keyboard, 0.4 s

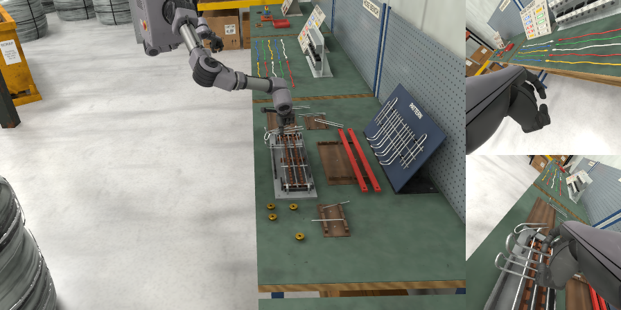R 158 855 1563, 0 100 -1, 20 1 98, 11, tips 14 27 109, 22 61 110, 5 45 63, -12 43 56, -28 40 51. L -153 763 2482, 0 100 0, -59 0 -80, 2, tips 15 -34 108, 22 -59 109, 5 -43 74, -11 -40 66, -27 -38 60. Base. Camera 955, -4 52 85, 100 7 0

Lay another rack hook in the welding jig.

R> a1 f27 s69 x11
